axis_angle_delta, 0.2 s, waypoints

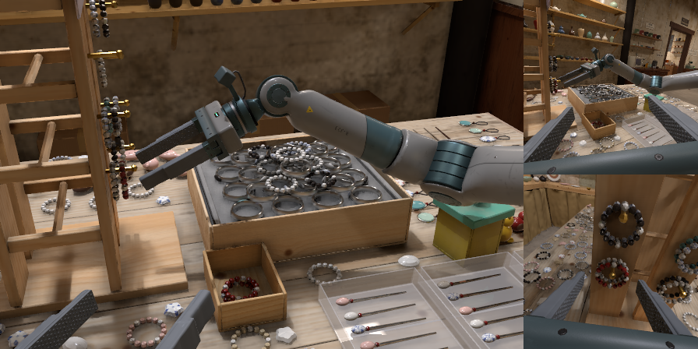R 868 -173 239, 63 66 -41, 72 -69 0, 90. L 579 153 303, 20 -98 -7, -95 -21 25, 128. Camera 264 446 666, 45 -76 -46, -86 -51 0

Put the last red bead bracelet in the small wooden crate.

right position: 0.2 0.2 -0.1
left position: 0.0 0.0 0.0
